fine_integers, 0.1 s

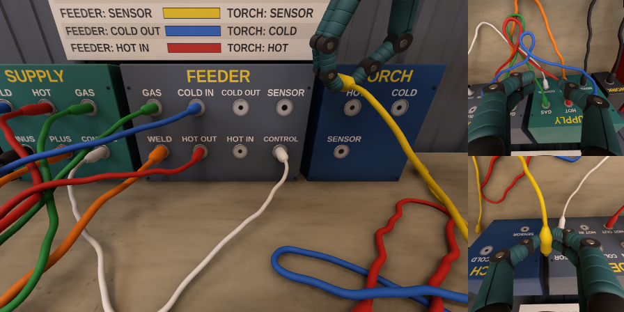R 460 -150 216, 29 0 -96, -2 100 0, 13, tips 0 -16 144, 12 14 146, -12 15 146. L 379 300 240, 21 -3 -98, 18 98 0, 34, tips 0 26 145, 12 -25 147, -12 -25 146. Base. Head 0 23. Camera 200 0 210, 92 0 -39, 0 -100 0
45956,-14975,21583,-321,28515,11,1288,0,-1555,14408,1152,1429,14625,-1151,1457,14615,37932,29978,24047,2589,29148,-209,3400,0,2594,14545,1151,-2532,14670,-1152,-2500,14650,0,0,0,13,3979

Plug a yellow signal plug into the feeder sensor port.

46507,-11070,19052,-592,29908,70,0,0,499,13467,1152,-272,13914,-1152,-348,13808,37961,29996,24029,2590,29150,-228,3443,0,2591,14551,1151,-2521,14676,-1151,-2559,14673,13,0,1,22,3973
